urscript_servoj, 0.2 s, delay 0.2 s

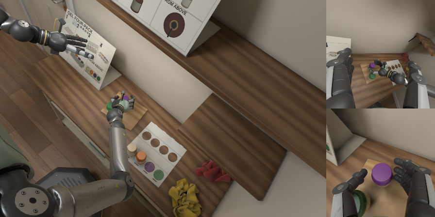R joints 37 15 -75 74 0 -29 140, 632 97 75, 66 48 -58, 59 -80 1, 63, tips 0 -41 144, 23 39 146, 0 39 147, -23 40 147. L joints 82 91 -93 138 -19 -17 -152, 530 236 410, 75 -47 -46, -28 -86 42, 126, tips 0 76 145, 23 -74 147, 0 -74 147, -23 -74 147. Torso joints 881. Base. Camera 214 -388 1105, 46 24 -86, 69 -70 17
servoj([0.6388, 0.2608, -1.3028, 1.2950, -0.0068, -0.5111, 2.4371]) # right
rq_move(128) # right
set_thumb([0.000, -0.041, 0.144]) # right
set_index([0.023, 0.039, 0.146]) # right
set_middle([0.000, 0.039, 0.147]) # right
set_ring([-0.023, 0.040, 0.147]) # right
servoj([1.4394, 1.5827, -1.6229, 2.4095, -0.3332, -0.2924, -2.6495]) # left
rq_move(0) # left
set_thumb([0.000, 0.076, 0.145]) # left
set_index([0.023, -0.074, 0.147]) # left
set_middle([0.000, -0.074, 0.147]) # left
set_ring([-0.023, -0.074, 0.147]) # left
set_torso([0.881])
set_base([0.000, 0.000, 0.0000])

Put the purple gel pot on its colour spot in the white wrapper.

servoj([0.6376, 0.2614, -1.3026, 1.2968, -0.0058, -0.5116, 2.4367]) # right
rq_move(158) # right
set_thumb([0.000, -0.032, 0.144]) # right
set_index([0.023, 0.030, 0.146]) # right
set_middle([0.000, 0.031, 0.147]) # right
set_ring([-0.023, 0.031, 0.147]) # right
set_base([0.000, 0.000, -0.0003])
